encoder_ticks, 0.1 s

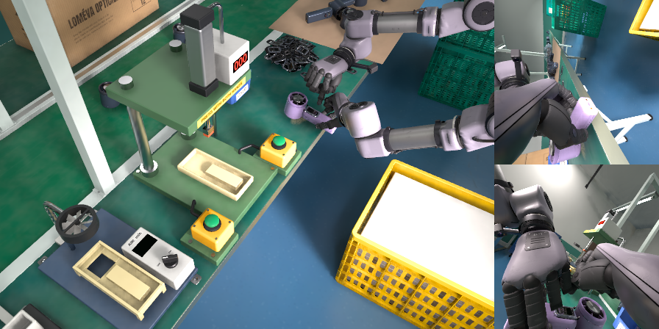R joints 9 -10 66 72 -67 -99, 443 55 85, 17 63 -76, 25 72 65, 0, tips 30 75 63, 19 33 118, 5 44 74, -11 40 66, -27 38 60. L joints -7 -4 63 -111 41 17, 415 49 19, 70 -6 -71, 10 100 0, 31, tips 15 -23 124, 22 -69 126, 5 -70 125, -11 -40 64, -27 -38 57. Torso joints 590. Base. Camera 222 941 838, 29 -59 -75, -90 -44 0
2154,1935,2794,2869,1287,925,0,30,75,63,19,33,118,5,44,74,-11,40,66,-27,38,60,1969,1997,2760,785,2511,2245,31,15,-23,124,22,-69,126,5,-70,125,-11,-40,64,-27,-38,57,590,0,0,2048

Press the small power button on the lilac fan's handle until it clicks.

2186,1945,2711,2908,1307,864,0,23,47,79,20,43,123,5,44,74,-11,40,66,-27,38,60,1969,1997,2761,785,2511,2245,16,18,-54,113,21,-52,121,5,-54,119,-11,-40,61,-27,-38,55,590,0,0,2048
